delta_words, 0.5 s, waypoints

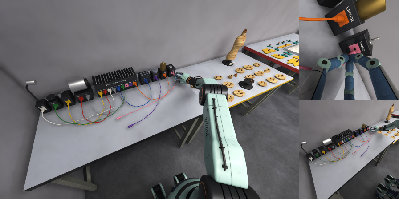R 235 634 849, -50 32 80, 61 -53 59, 3, tips 0 -9 147, 8 4 147, -8 5 147. Base. Camera 681, 0 75 67, 100 0 0

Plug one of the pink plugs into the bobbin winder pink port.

R left 3 away 3 ccw 1 close 2t500501499i500500500m502499499 B500500500
